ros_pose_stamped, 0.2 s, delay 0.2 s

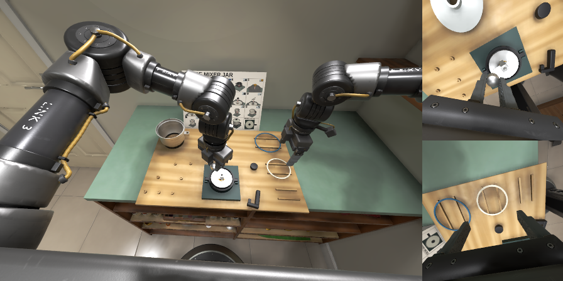R 496 -267 144, 0 0 -100, -100 -1 0, 96. L 426 8 136, 0 0 -100, -65 -76 0, 25. Base. Camera 128 3 621, 65 4 -76, 5 -100 0
right_pose: {position: {x: 0.4959, y: -0.2671, z: 0.1443}, orientation: {x: 0.709, y: -0.705, z: -0.002, w: 0.000}}
right_gripper: {position: 0.0962}
left_pose: {position: {x: 0.4256, y: 0.0080, z: 0.1357}, orientation: {x: -0.938, y: 0.346, z: 0.000, w: 0.002}}
left_gripper: {position: 0.0245}
base: {forward: 0.0000, left: 0.0000, turn_left: 0.000}

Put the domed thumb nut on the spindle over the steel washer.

right_pose: {position: {x: 0.4957, y: -0.2666, z: 0.1444}, orientation: {x: 0.709, y: -0.705, z: -0.002, w: 0.001}}
left_pose: {position: {x: 0.4171, y: -0.0222, z: 0.1310}, orientation: {x: -0.960, y: 0.281, z: 0.001, w: 0.000}}
left_gripper: {position: 0.0010}
